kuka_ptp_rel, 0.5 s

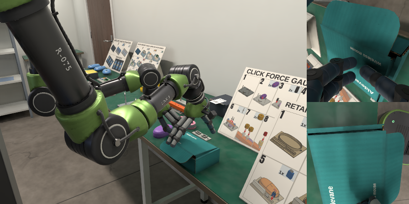R joints -33 13 90 -9 -72 -163, 510 42 84, -13 -4 -99, -95 -28 14, 126, tips 0 -101 128, 12 101 130, -12 100 130. L joints -9 -8 112 -6 -94 -57, 481 103 86, 41 -53 -74, -20 74 -64, 4, tips 0 11 146, 12 -10 147, -12 -10 147. Torso joints 687. Base. Camera 154 -615 505, 30 89 -35, 94 -33 -5

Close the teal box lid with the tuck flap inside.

R: PTP_REL {A1 -0.62, A2 -2.51, A3 -0.58, A4 -1.15, A5 3.34, A6 2.22}
L: PTP_REL {A1 0.02, A2 0.04, A3 -0.06, A4 0.01, A5 0.00, A6 -0.02}
L: GRIP(5.1)
